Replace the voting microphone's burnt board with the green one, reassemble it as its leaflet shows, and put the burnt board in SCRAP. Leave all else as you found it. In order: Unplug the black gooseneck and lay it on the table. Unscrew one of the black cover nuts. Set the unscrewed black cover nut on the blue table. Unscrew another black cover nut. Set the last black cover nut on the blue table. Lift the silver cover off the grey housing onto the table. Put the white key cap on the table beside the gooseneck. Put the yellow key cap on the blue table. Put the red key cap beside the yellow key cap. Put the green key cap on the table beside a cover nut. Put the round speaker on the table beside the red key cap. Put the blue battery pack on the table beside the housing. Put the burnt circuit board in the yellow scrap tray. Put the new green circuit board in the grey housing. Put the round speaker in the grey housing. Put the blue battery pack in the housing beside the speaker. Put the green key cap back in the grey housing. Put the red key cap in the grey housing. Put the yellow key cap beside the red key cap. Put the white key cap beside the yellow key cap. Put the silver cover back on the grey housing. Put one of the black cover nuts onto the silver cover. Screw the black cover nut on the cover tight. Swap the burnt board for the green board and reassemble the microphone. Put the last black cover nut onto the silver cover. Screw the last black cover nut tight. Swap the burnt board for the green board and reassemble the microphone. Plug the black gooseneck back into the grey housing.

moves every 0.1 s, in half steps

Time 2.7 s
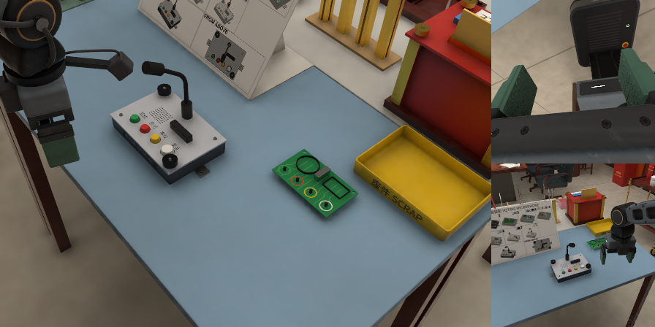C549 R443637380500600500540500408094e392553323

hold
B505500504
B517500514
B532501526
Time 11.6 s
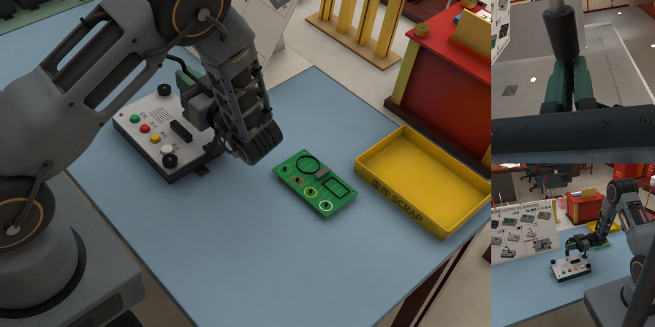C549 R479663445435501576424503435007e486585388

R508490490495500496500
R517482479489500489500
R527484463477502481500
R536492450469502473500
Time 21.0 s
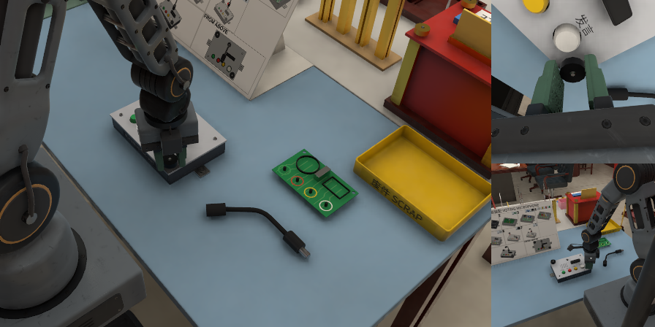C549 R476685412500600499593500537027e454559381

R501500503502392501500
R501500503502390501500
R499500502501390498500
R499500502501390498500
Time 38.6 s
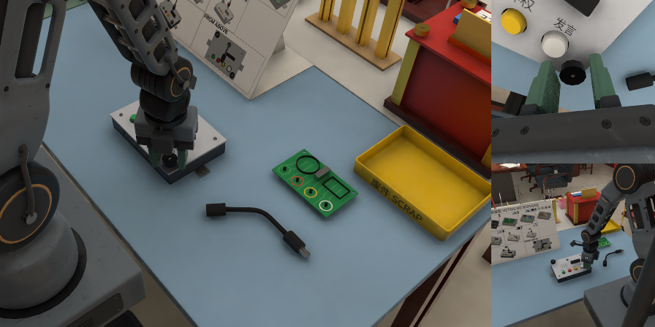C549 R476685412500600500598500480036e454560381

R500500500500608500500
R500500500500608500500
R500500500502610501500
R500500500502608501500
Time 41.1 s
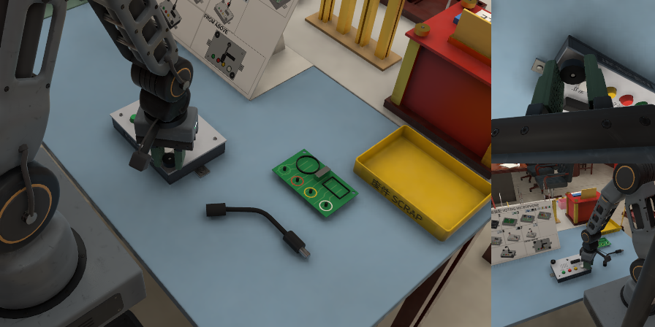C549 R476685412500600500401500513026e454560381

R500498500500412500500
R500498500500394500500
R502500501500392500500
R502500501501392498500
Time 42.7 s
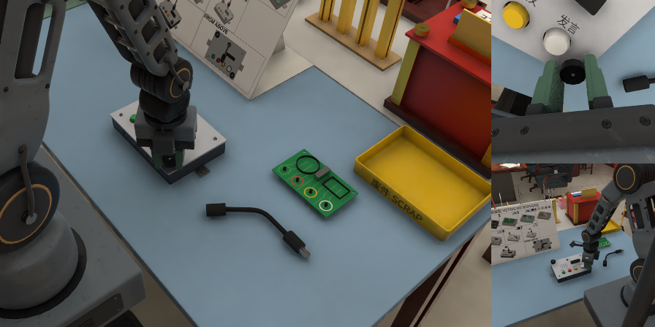C549 R476685412500600500600500507026e454559381

R501500503500392500500
R501500503500390500500
R501500503500392500500
R501500503500392500500
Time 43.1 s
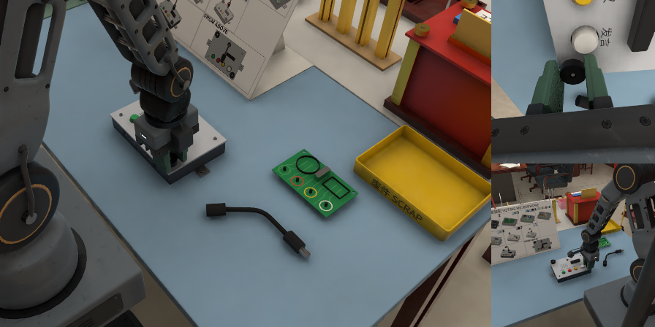C549 R476685412500600500562500578026e454560381

R499500502500392500500
R499500502500390500500
R499500502500390500500
R499500502500392500500
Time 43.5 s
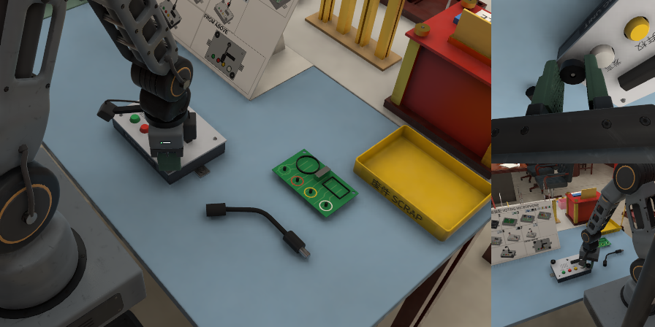C549 R476685412500600500494500600026e454559381

R499500502500398500500
R499500502500438500500
R500500500500478500500
hold
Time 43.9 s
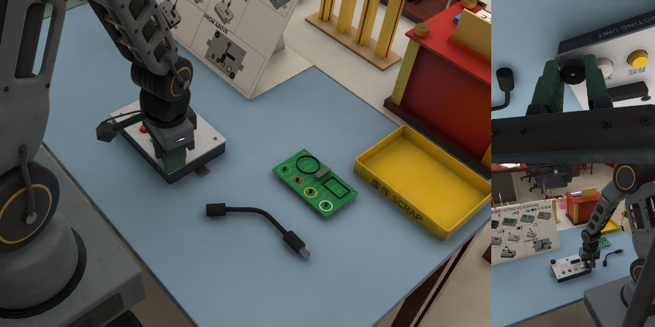C549 R476685412500600500448500585026e454559381

hold
R500500500500502500515
R500500500500502500510
hold
hold
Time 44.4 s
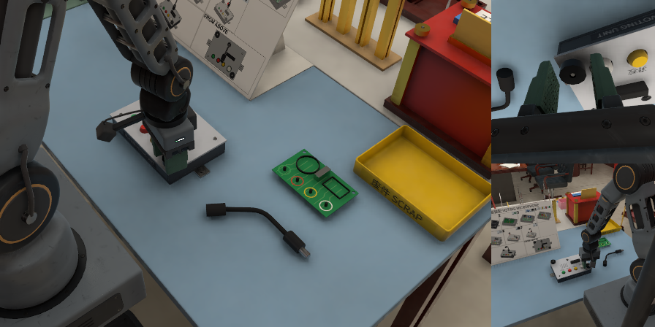C549 R476685412500600500448500586040e454559381

R500500500500508500500
R500500500500546500500
R500500500500586500500
R500500500500604500500
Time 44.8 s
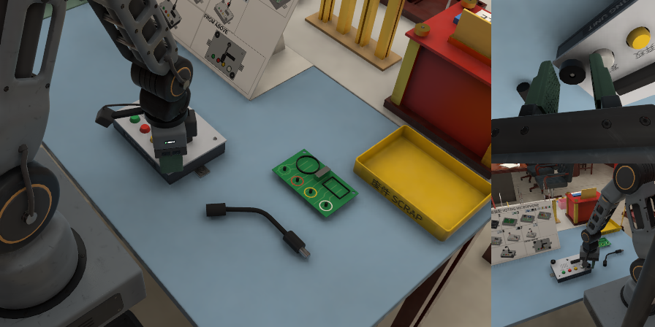C549 R476685412500600500490500599036e454559381

R500500500500608500500
R500500500500610500500
R500500500500610500500
R500500500502608501500
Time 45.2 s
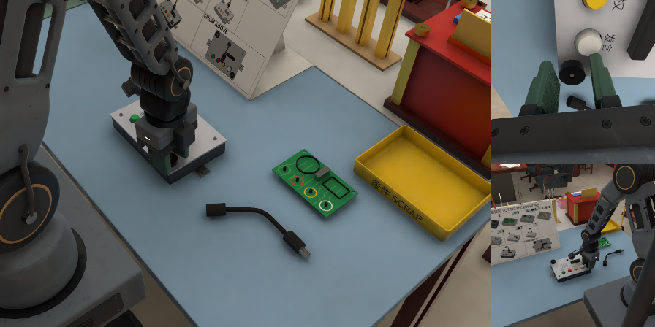C549 R476685412500600500559500581036e454560381

R500500500502608501500
R500500500500608500500
R500500500500608500500
R500500500499608502500
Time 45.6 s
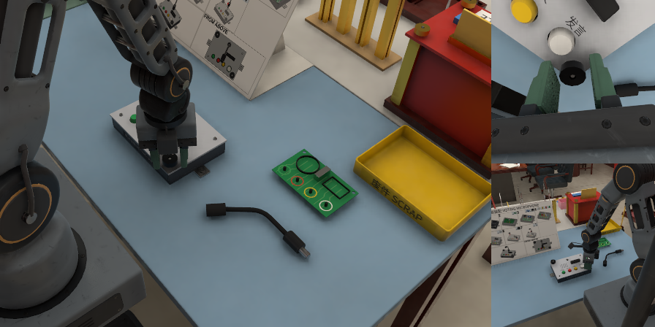C549 R476685412500600500600500501036e454559381

R500500500499610502500
R500500500500608500500
R500500500500608500500
R500500500500608500500
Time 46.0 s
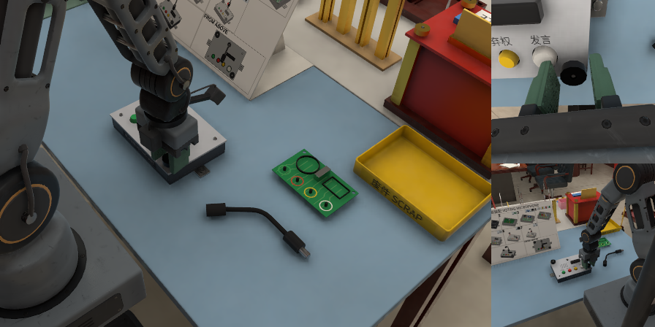C549 R476685412500600500575500434036e454560381

R500500500500608500500
R500500500500608500500
R500500500500608500500
R500500500502610501500
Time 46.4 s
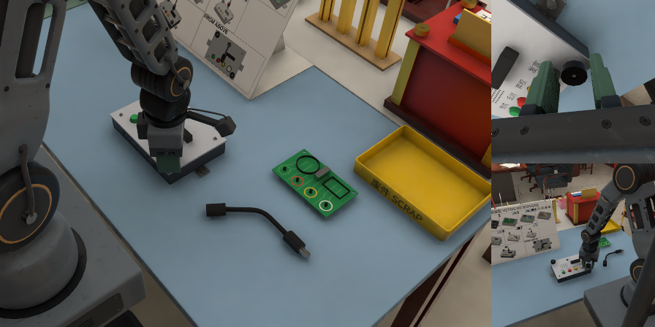C549 R476685412500600500492500400036e454560381

R500500500502602501500
R500500500500562500500
R500500500500522500500
hold
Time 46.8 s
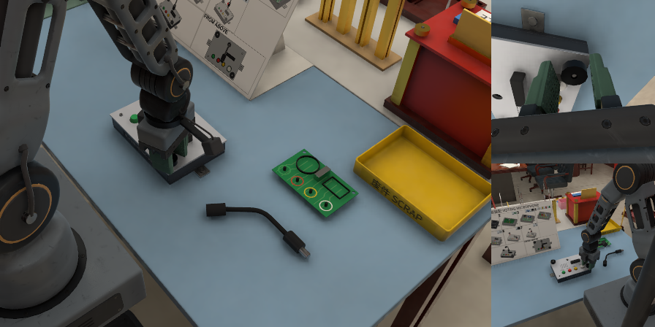C549 R476685412500600500454500411036e454560381

R500500500500500500464
hold
R500500500500498500500
hold
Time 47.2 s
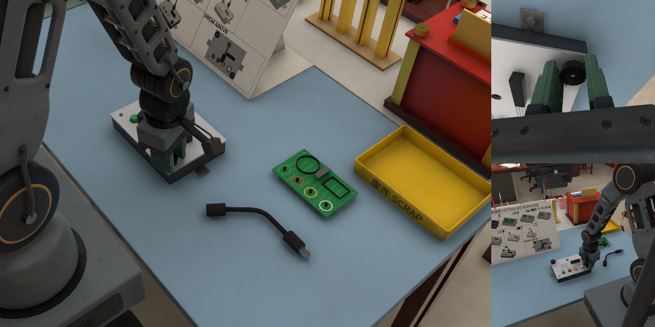C549 R476685412500600500455500411027e454560381

hold
hold
R502498501500492500500
R502498501500454500500
R502498501500414500500
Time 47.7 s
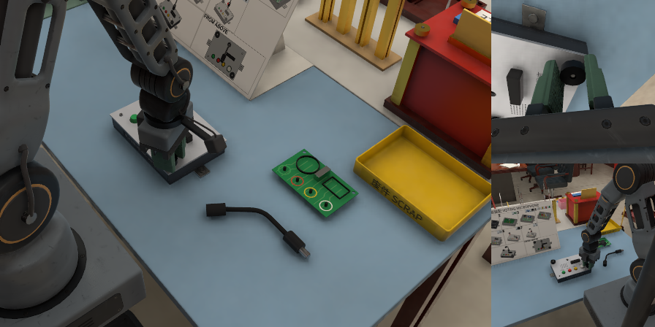C549 R476685412500600500469500405027e454560381

R502498501500394500500
R502498501500390500500
R502498501501390498500
R501498503501390498500
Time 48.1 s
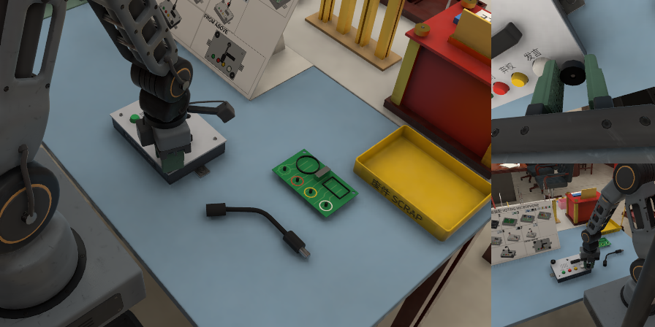C549 R476685412500600500548500412027e454560381

R501498503500390500500
R501500503500392500500
R501500503500392500500
R501500503500390500500
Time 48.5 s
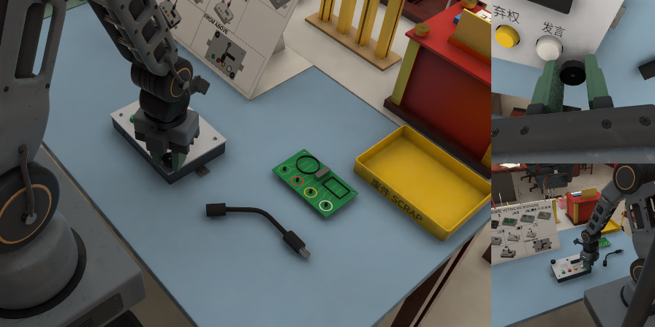C549 R476685412500600500597500476027e454560381

R501500503501390498500
R501500503500392500500
R501500503500392500500
R501500503500390500500
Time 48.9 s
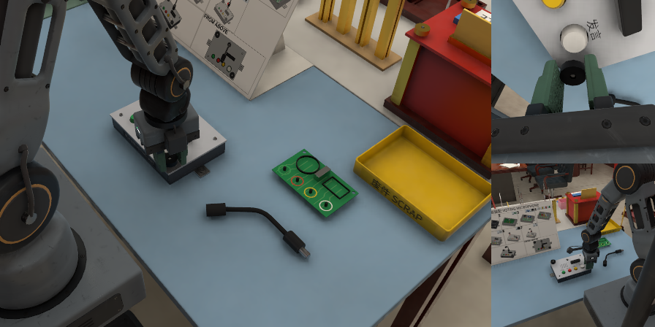C549 R476685412500600500584500555027e454560381

R501500503500390500500
R501500503500390500500
R501500503502390501500
R499500502502390501500
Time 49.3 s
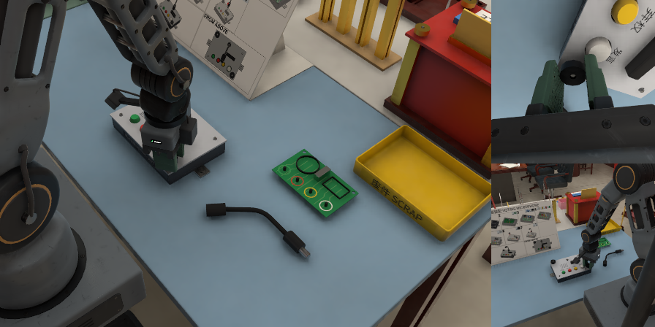C549 R476685412500600500515500599027e454560381

R499500502501392498500
R500500500501398498500
R500496500500438500500
R500492500
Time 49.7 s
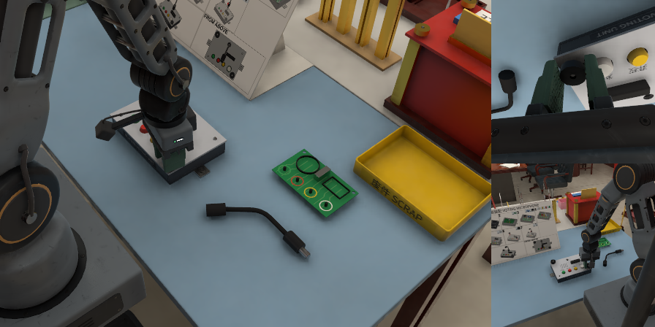C549 R476684412500600500449500586027e454559380

R500492500500498500500
hold
R500500500
hold
R500498500
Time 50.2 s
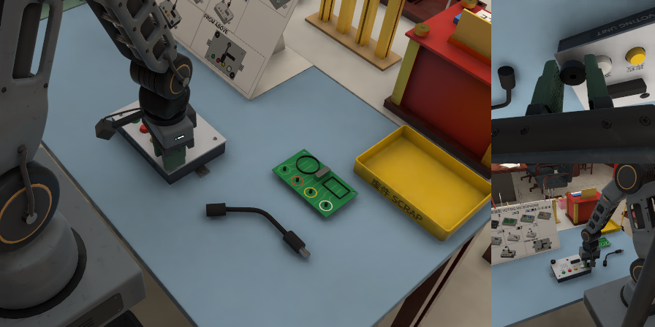C549 R476683412500600500448500586027e454559380

R500492500
R500484500
R500480500
R500480500
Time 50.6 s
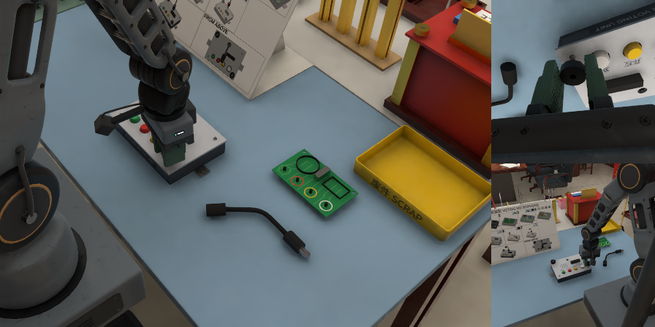C549 R476680412500600500448500586027e452557377

R500488500
hold
hold
R505490498500512500500
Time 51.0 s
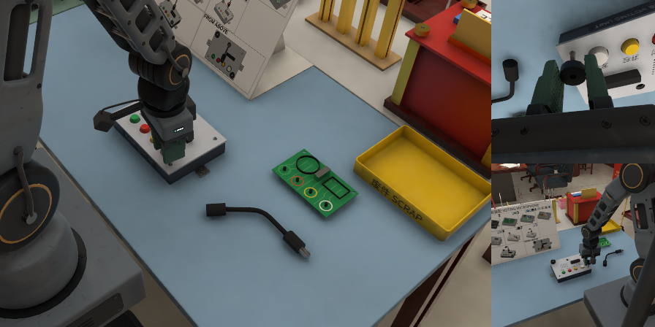C549 R476679412500600500448500586027e451557376

R512482496500530500500
R521484495500554500500
R528490494500572500500
R531494492500582500500
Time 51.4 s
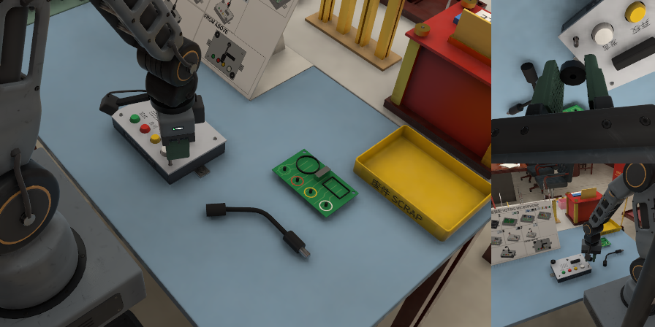C549 R480676411500600500484500599027e451556374

R533496491500588500500
R533500491500590500500
R533502491500590500500
R535502492500590500500
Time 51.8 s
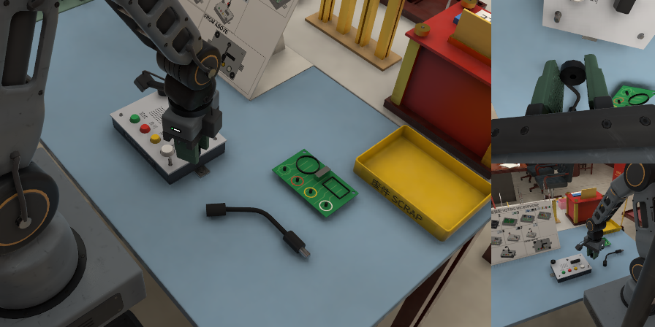C549 R487676409500600500550500587027e455557373

R535504492500590500500
R533506491500590500500
R533508491500590500500
R533516491500588500500
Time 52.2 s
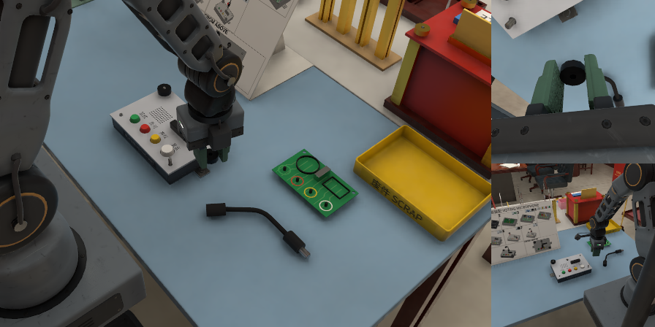C549 R495677407500600500594500535027e459558374

R531526492500582500500
R519546494500554500500
R508564497500524500500
R503562499
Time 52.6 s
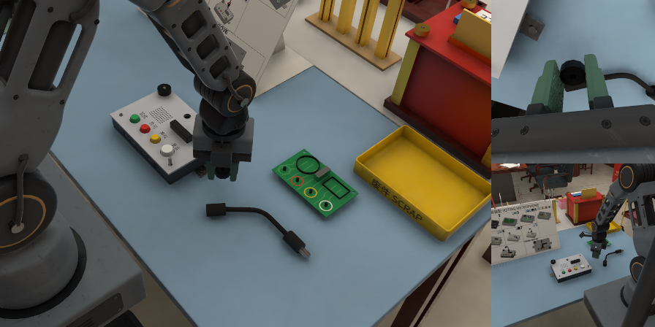C549 R499687406499600500600501493027e467564379

R500548500
R498532499
R500520500
R500510500
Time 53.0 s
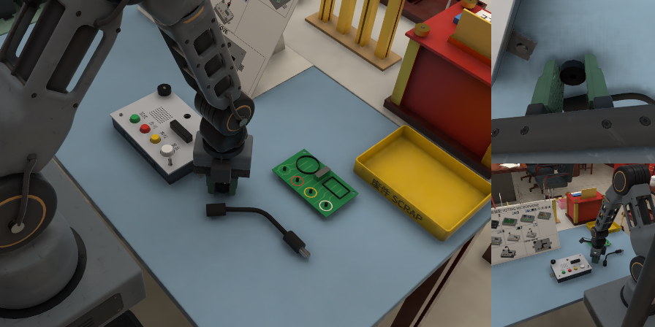C549 R499695406499600500600501493027e472569383

hold
hold
R500504500500500500515
R500504500500500500513
hold
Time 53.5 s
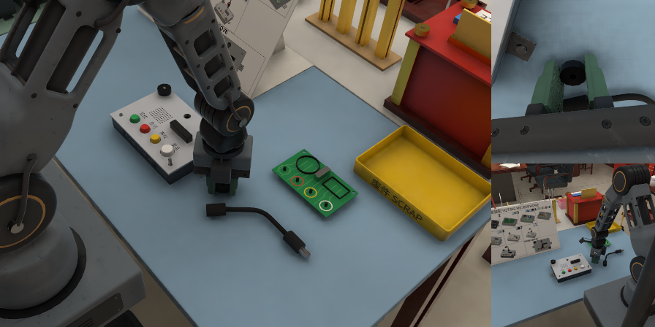C549 R499695406500600500600500493031e472569383

hold
hold
hold
R500490500
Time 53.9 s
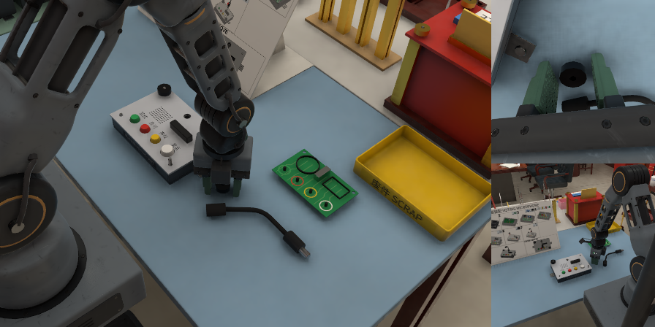C549 R499695406500600500600500493040e472569383

R500472500
R500450500
R500432500
R493430512500520500500
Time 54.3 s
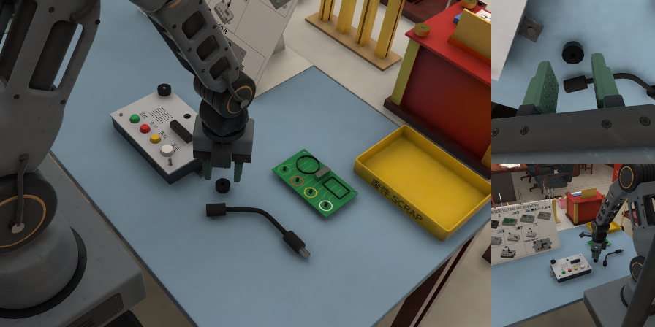C549 R499683407500600501600500491040e466563378

R481444533500554500500
R471462549499578502500
R467478558499590502500
R466488560500594500500
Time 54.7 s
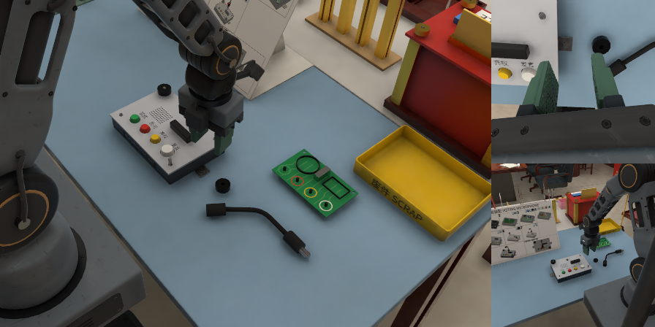C549 R494676416500600500582500443040e459560377

R465494559500594500500
R465496559502594501500
R466498560501596503500
R466498560501596503500
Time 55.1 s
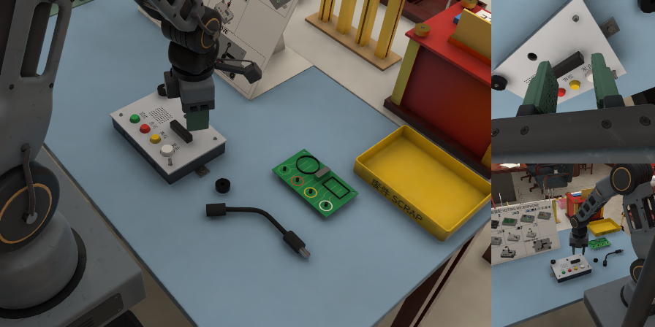C549 R486675429500600500524500403040e456561383

R466498560502594501500
R465496559500594500500
R465496559500594500500
R465498559502596501500
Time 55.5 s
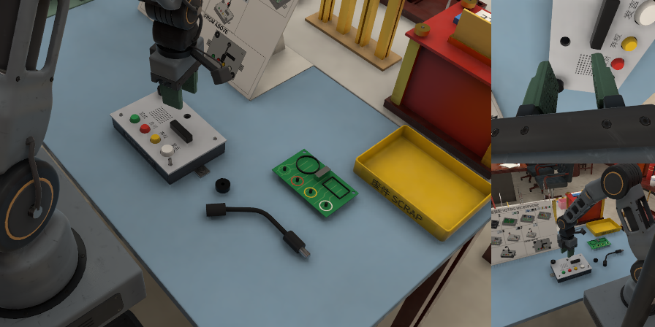C549 R477674444500600500446500416040e453564390

R467498558502594501500
R467502558502592501500
R468508556500590500500
R472516545499576502500
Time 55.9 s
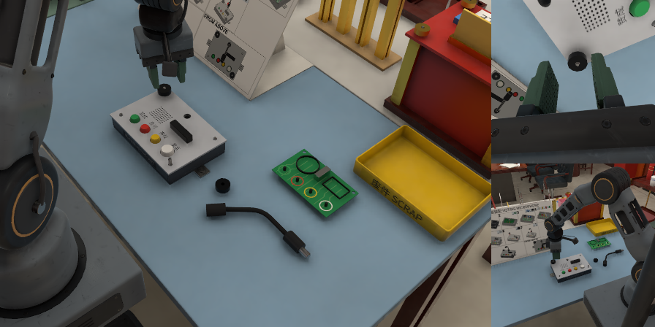C549 R470675456500600499405500469040e450568397

R482524532502552501500
R489522517502528501500
R495510507500512500500
hold
